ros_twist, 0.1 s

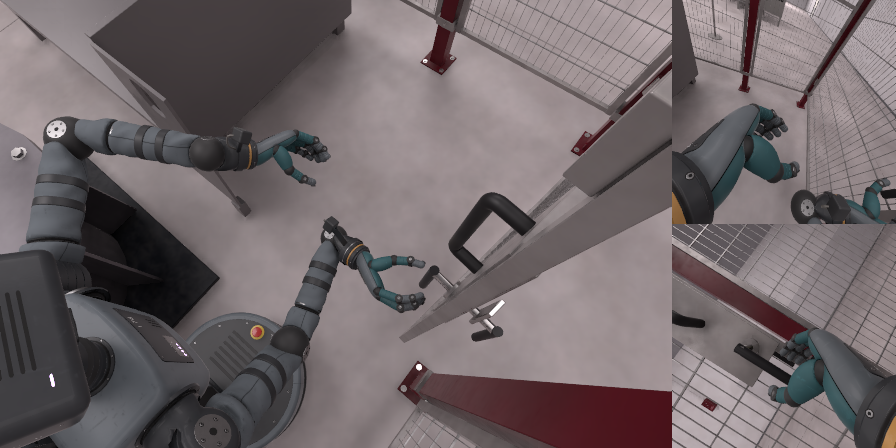R 497 -275 803, 56 -79 26, -83 -54 13, 52, tips 15 13 124, 21 80 126, 4 80 125, -12 81 122, -27 83 109. L 545 27 855, 20 -79 -57, -95 -31 9, 52, tips 15 -13 124, 21 -80 125, 4 -80 126, -12 -81 122, -28 -83 110. Camera 293 -284 1576, 23 26 -94, 64 -77 -5

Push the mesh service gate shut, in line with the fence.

right_twist: {linear: {x: 0.014, y: -0.022, z: 0.026}, angular: {x: 0.71, y: 0.12, z: -0.24}}
right_gripper: {position: 0.052}
right_thumb: {thumb_x: 0.000, thumb_y: 0.000, thumb_z: 0.000}
right_index: {index_x: 0.000, index_y: 0.000, index_z: 0.000}
right_middle: {middle_x: 0.000, middle_y: 0.000, middle_z: 0.000}
right_ring: {ring_x: 0.000, ring_y: 0.000, ring_z: 0.000}
right_little: {little_x: 0.000, little_y: 0.000, little_z: 0.000}
left_twist: {linear: {x: 0.030, y: 0.173, z: 0.004}, angular: {x: 0.00, y: 0.00, z: 0.00}}
left_gripper: {position: 0.052}
left_thumb: {thumb_x: 0.000, thumb_y: 0.000, thumb_z: 0.000}
left_index: {index_x: 0.000, index_y: 0.000, index_z: 0.000}
left_middle: {middle_x: 0.000, middle_y: 0.000, middle_z: 0.000}
left_ring: {ring_x: 0.000, ring_y: 0.000, ring_z: 0.000}
left_little: {little_x: 0.000, little_y: 0.000, little_z: 0.000}
